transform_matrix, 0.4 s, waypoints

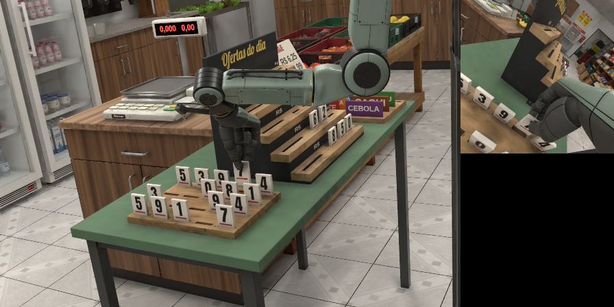R 447 -54 883, -1 -2 -100, -23 -97 2, 3, tips 19 44 149, 31 66 150, 8 66 150, -13 52 67. Base. Camera 19 1319 1391, 30 -90 -32, -95 -27 -13
matrix: 0.974 -0.228 -0.011 0.447 -0.229 -0.973 -0.018 -0.054 -0.006 0.020 -1.000 0.883; gripper: 0.003; thumb: 0.019 0.044 0.149; index: 0.031 0.066 0.150; middle: 0.008 0.066 0.150; ring: -0.013 0.052 0.067
base: 0.000 0.000 0.000

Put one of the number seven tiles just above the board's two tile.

matrix: 0.987 0.162 0.000 0.424 0.162 -0.987 -0.023 -0.144 -0.004 0.023 -1.000 0.984; gripper: 0.000; thumb: 0.021 0.057 0.145; index: 0.030 0.060 0.148; middle: 0.007 0.060 0.147
